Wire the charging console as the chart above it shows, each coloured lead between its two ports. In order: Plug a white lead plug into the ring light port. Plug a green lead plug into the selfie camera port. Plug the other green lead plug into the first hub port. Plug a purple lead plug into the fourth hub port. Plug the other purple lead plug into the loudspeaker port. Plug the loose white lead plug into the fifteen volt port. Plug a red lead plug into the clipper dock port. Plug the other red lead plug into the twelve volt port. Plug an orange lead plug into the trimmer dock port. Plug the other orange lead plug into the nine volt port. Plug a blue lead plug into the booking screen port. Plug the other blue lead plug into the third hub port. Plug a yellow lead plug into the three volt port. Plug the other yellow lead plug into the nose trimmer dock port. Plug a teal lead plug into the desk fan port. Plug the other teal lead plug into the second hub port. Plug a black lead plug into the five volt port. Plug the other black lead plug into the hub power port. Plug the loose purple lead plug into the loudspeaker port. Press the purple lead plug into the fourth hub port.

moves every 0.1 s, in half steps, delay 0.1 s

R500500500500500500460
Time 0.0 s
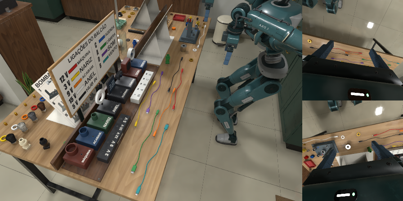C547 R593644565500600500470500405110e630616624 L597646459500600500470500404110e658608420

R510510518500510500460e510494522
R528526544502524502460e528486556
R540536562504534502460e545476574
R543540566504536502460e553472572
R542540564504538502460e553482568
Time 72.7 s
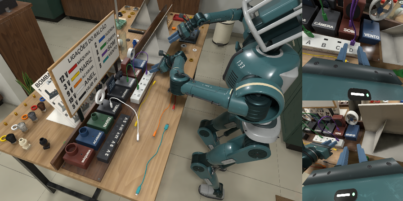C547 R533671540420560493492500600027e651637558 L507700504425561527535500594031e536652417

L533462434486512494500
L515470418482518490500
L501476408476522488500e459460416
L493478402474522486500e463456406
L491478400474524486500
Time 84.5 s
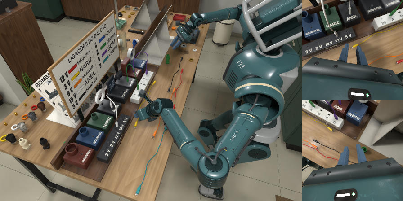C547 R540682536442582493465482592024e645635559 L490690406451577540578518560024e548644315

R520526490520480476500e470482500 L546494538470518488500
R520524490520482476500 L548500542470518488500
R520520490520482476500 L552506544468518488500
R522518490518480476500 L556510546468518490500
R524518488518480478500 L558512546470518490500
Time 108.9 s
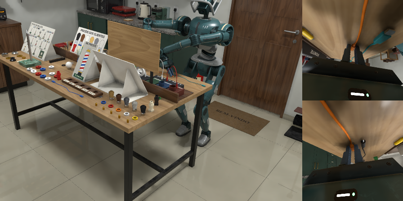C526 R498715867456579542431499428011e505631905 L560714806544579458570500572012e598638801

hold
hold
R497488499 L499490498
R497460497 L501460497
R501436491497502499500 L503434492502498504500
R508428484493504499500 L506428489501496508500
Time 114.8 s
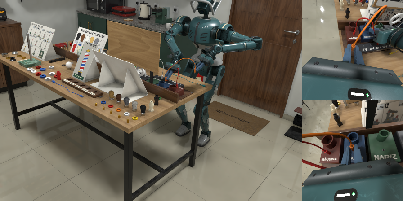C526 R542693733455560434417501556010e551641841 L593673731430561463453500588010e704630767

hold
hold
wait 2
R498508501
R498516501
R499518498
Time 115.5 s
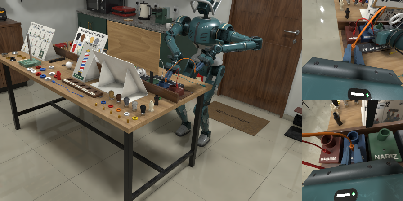C526 R542694733455560434417500556010e551642841 L593673731430561463453500588010e704630767

R500514500
R500512500
R500512500
R501516502
R501522502
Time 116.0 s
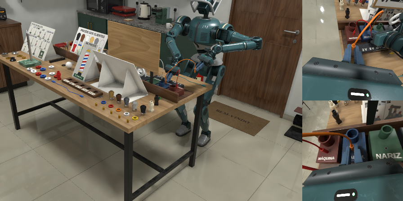C526 R542697733455560433417501556010e553644841 L593672731430561463453500588010e704630767

R502528504
R502532504
R502528504
R502524504
R502518504
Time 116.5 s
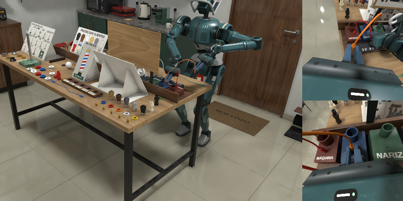C526 R542699733455558432417500556010e554646841 L593672731430561463453500588010e704630767

R501510502
R500502500
R500498500
R500496500
hold
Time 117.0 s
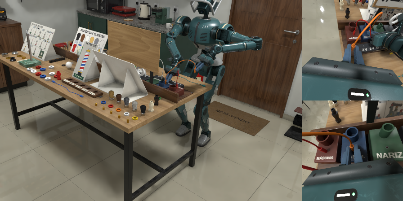C526 R542699732455560434417501556010e553645841 L593673731430561463453500588010e704630767

hold
R500496500500500500516
hold
hold
hold
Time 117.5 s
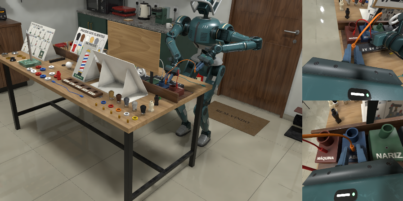C526 R542698733456560434417501556026e553645841 L593672731430561463453500588010e704630767

R506488508
R517462525
R523438534
R521424530
R516414523e474438511 Le500502500
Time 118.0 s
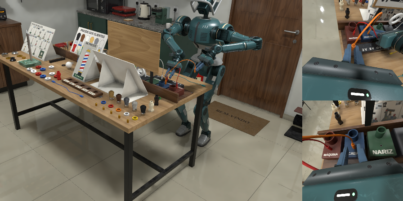C526 R546689738456560434417501556026e546639843 L593673731430561463453500588010e704630767

R513404521
R508408525503500501500 L497502503500498500500
R506422534503498501500 L489504509
R499446550500492500500 L475508519500498500500e478494490
R491470571500488500500 L463512531500496500500e463494483
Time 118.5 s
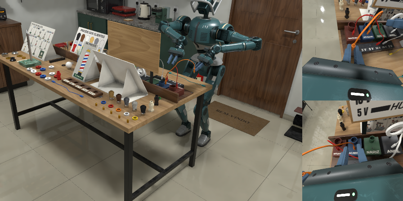C526 R549666745456560433416500555026e539624847 L591673732430561462452500588010e703630766

R483488588500486500500 L451514538
R481500593502484499500 L448516541500496500500
R479504595502484499500 L446518542500494500500
R478504598500484500500e439488593 L445518545498494501500
R478504598500484500500 L444518543499496503500e435510484
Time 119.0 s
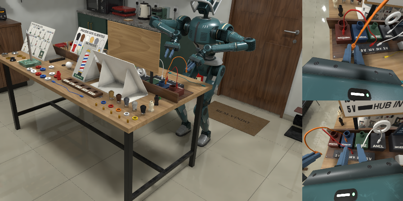C526 R544663770466560428410500543026e520618867 L577677743432561459448500586010e690631761

R479504594502484499500 L445518540501496502500e433508485
R482506581502486499500 L449522533500496500500e434512493
R488506564502488499500 L449530519500496500500e435520495
R493504540502492499500 L451538503e445522497
R497502519 L454542489e454522500
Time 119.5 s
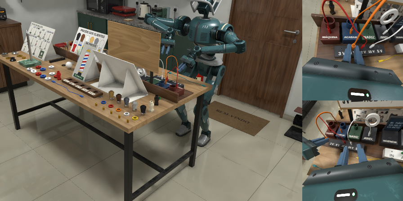C526 R539664791475560424405500531026e509617891 L563684751433561456445500584010e672634758

R498504505 L463544485e460520502
R498502501500500500500 L476542489e475520502
L488534492
L496522495
L499512498
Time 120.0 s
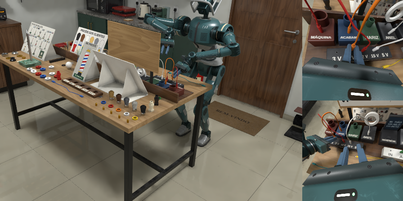C526 R539664792476561424405500530026e508617894 L556695748433561456445500584010e663640758

L501508502
L500504500
hold
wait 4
L500498500
hold
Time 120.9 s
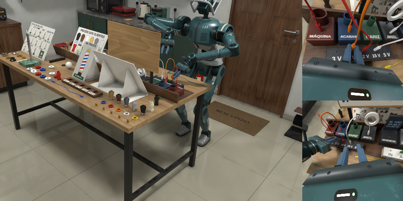C526 R539664792476561424405500530026e508617894 L555696748433560457445500584010e663641758

hold
hold
L500508500
L500516500
L500516500
L500514500
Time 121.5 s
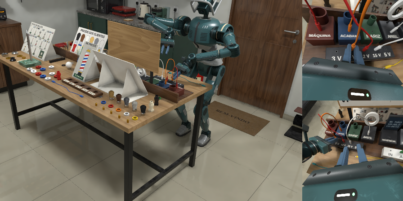C526 R539664792476561424405500530026e508617894 L556697748433560457445500584010e663642758

L501512502
L501512502
L501516502
L501522502
L503528503
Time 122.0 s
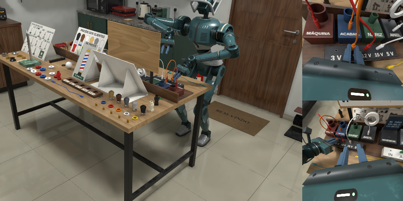C526 R539664792476561424405500530026e508617894 L556700748433560456445500584010e663644759

L503532503
L503530503
L503524503
L503516503
L501508502
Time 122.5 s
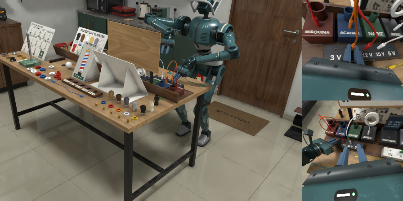C526 R539664793476561424405500530026e508617894 L556702748432558455445500584010e663646759

L500502500e495484498
L500496500
L500494500
hold
hold
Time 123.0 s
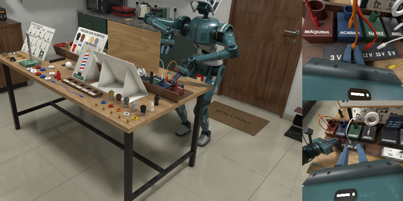C526 R539664792476561424405500530026e508617894 L555702748433561457445500584010e662644759

L500494500500500500516
hold
L501496502
hold
L512490508
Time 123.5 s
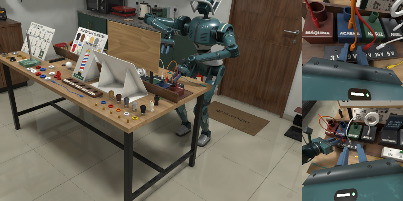C526 R539664792476561424405500530026e508617894 L555701748433561457445500584026e662644759

L533466521
L548450532
R503500503502498499500 L554450536498502496500
R505504507506498500503 L550458531497506493503
R510508513513496501500 L542470523495512487500e530462500
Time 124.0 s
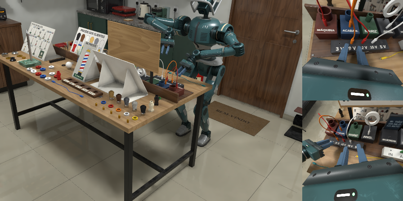C526 R539664793477562425404500529028e508617894 L566690755434561457446501584026e671640758

R514512518518494501496 L530480515494518481500e519458499
R516512523522492500500 L521486509492522475500
R517514525525492498500 L517490504491524473500
R520512526526492500500 L516490502491524473500
R520514526526492500500 L516490502491522473500
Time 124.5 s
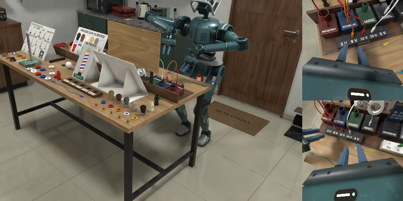C526 R543668799481575436403495523025e509613893 L573686758440571464464516592029e676630758

R520514526524492501500 L514492503491522473500
R517514525524492501500 L514490503491524473500
R518512527526492500500 L516490502491524473500
R520510526526492500500 L516490502491524473500
R518512527524492501500 L516492502491524473500
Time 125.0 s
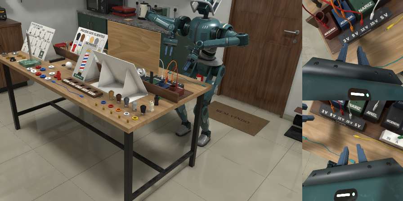C526 R549671806485588454401490513025e511610890 L577683759451582469491530595029e675622759

R518512527524492501500 L516496502491524473500e486472504
R518512527526492500500 L517500499491524473500
R518512527526492500500 L517502499491522473500
R518512527525494498500 L518504501491522473500
R518510527523494499500e513490479 L515504500489524474500
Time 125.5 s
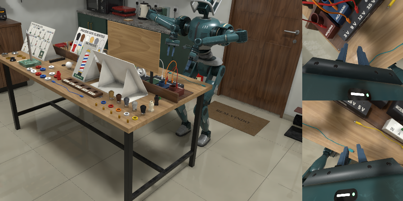C526 R553674813487596475401488503025e513608885 L582682759467590471520536591029e672616759

R519510529524492501500 L517504499489524474500
R518510527526492500500 L517504499491524473500
R518510527526492500500 L517502499491524473500
R518510527524492501500 L515502500491522473500
R519510529524492501500 L517502499491522473500
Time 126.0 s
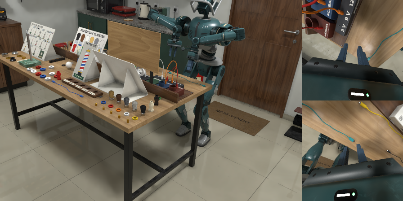C526 R558677821488599497401488493025e517606879 L586683759482593469549536579029e667613760

R519510529526492500500 L518504501491524473500
R518510527526492500500 L517502499489524474500
R518508527523492499500 L517500499489522474500
R516508528523492499500 L517500499492522475500e477482507
R516508528526492500500 L516500497491524473500
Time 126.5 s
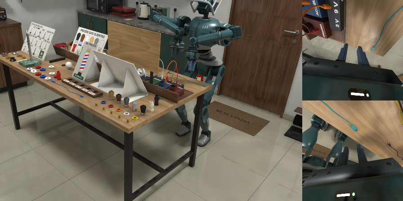C526 R563680829488597519402491483025e520607872 L591684759498593463573527563029e662610761

R518508527526492500500 L516498497491524473500
R519508529524492501500 L516496497491522473500
R516506528524492501500 L515494500491522473500
R515506526524492501500 L514494498492524475500
R515508524524492501500 L514494498492522475500
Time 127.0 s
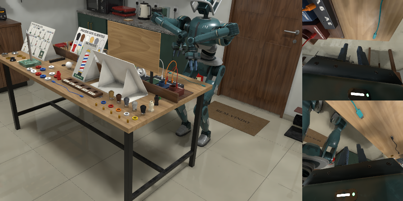C526 R568682836485590540404495474025e524610865 L595683758512588454589511543029e656606763

R513506521520494500500 L513494499491518480500
R511502515513496499500 L508496499494514485500
R506502508508498499500 L506498500496508491500
hold
R501500502
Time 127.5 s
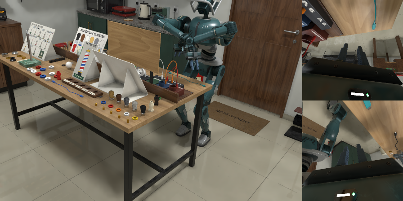C526 R570683841483584551405500469025e527613861 L598682758517583447595500531029e653604764

hold
R500500500
hold
B499502500
B498505501
B497509501
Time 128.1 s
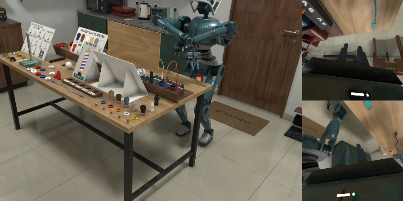C526 R571683841483584551405500469025e527613860 L598682758517583447595500531029e653604764

B497511501
B496514501
B495516502
B493519502
B493521502
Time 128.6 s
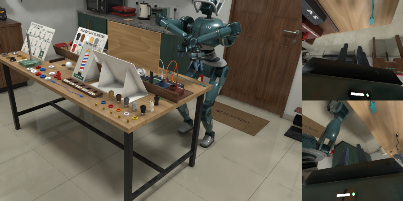C526 R578683837483584551405500469025e533613857 L606682754518583448595500532029e660604762

B492524502
B492526503
B491528503
B490530503
B489532503
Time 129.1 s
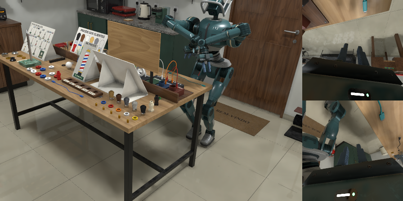C526 R592683831482584551405500468025e546613851 L620682748518583448595500532029e673604756

B489533503
B489535503
B488536504
B488537504
L500500500 B487538504
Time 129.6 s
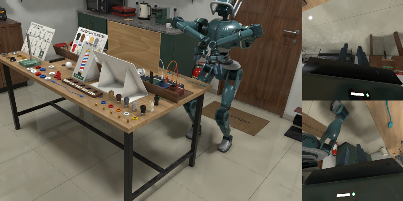C526 R611683822482584551406500467025e565613842 L640682740519583448594500534029e693604749

B487539504
B487540504
B487540504
B487540504
B487539504
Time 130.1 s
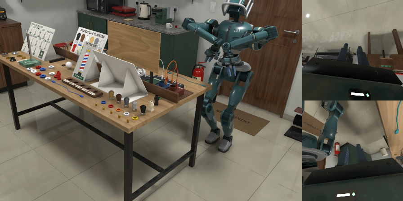C526 R633683813481584551406500465025e586613832 L663682731520583448594500535029e715604741

B487539504
B487539504
B487539504
B488538504
B488536503
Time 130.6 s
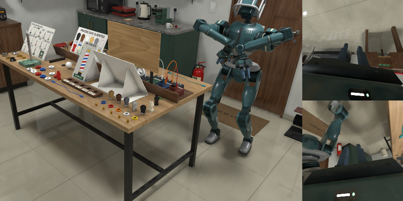C526 R654683804480584550407500464025e607613822 L686682723520583449593500537029e738604734

B489535503
B489533503
B490532504
B490530503
B490529503
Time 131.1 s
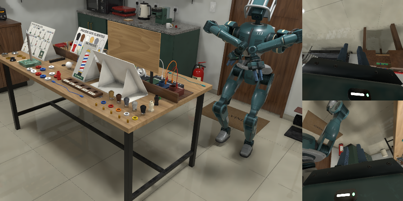C526 R673683797479584550407500463025e626613814 L706682716521583449593500538029e758604727

B491526503
B492524502
B493522502
B494520502
B495517502
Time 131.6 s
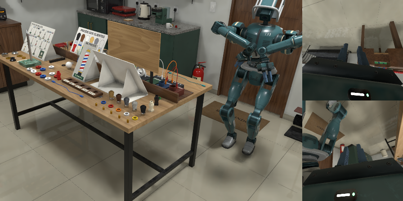C526 R687683791479584550408500462025e640613808 L720682711522583449592500539029e773604722

B495514501
B496511501
B497509501
B498506501
hold
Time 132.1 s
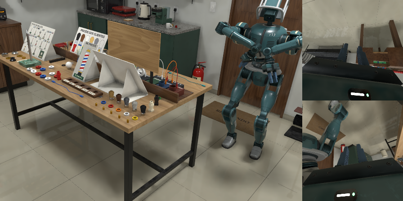C526 R693683789479584550408500461025e648613805 L727682709522583449592500539029e781604720

hold
hold
B501501500
B503502499
B506503498
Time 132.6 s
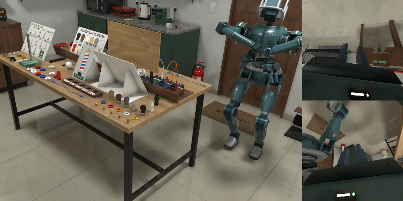C526 R694683789479584550408500461025e648613805 L728682708522583449592500539029e782604720

B509505497
B513507496
B516508495
B519509494
B522511493
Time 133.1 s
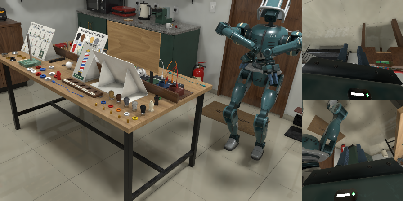C526 R692683782480584550407500463025e647613800 L725682702521583449593500538029e779604713

B526512492
B529514491
B531515490
B534517489
B537518488
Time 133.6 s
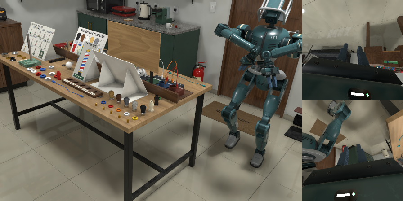C526 R687683768481584551406500466025e643613788 L717682686519583448594500535029e772604697

B540519487
B543520487
B545522486
B547523485
B550524484
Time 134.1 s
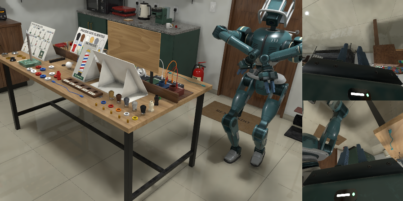C526 R678683746484584552404500471025e635613769 L704682663517583447595500530029e760604672

B553525484
B554526483
B556527482
B558528481
B560528481
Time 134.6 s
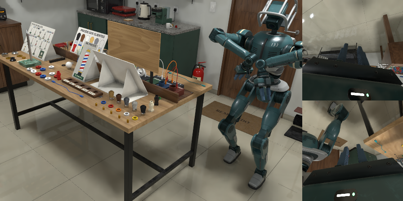C526 R665683720487584552403500477025e625613745 L686682635513583446597500524029e743604640

B562529481
B563530481
B564531480
B565531479
B566531479
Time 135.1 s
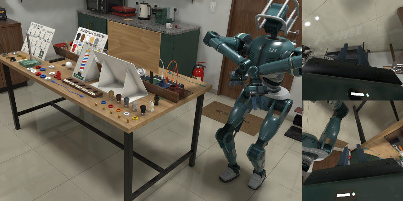C526 R649683689491584553401500484025e610613718 L663682603509583445599500516029e720604605

B567532479
B568532479
B569532478
B569532478
B569533478
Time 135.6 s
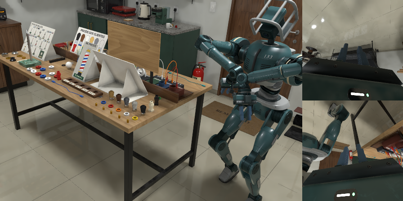C526 R628683658496584554400500492025e592613691 L635682572505583445600500508029e693604569

B569533479
B569533479
B569532478
B569532478
B568532479
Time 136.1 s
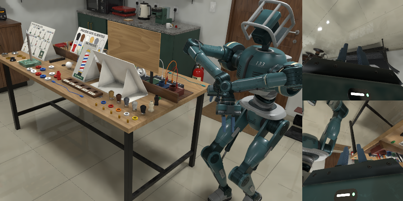C526 R604683629500584554400500501025e571613664 L604682542500583445600500500029e662604534

B567532479
B566532479
B565531479
B564530480
B563530480
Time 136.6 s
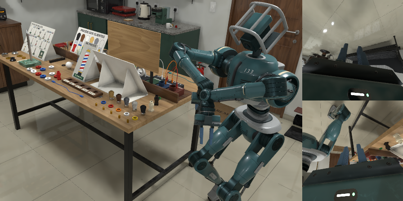C526 R580683602504584554400500508025e549613640 L573682515496583445600500492029e629604503

B561529481
B560528481
B558527482
B556527482
B554526483
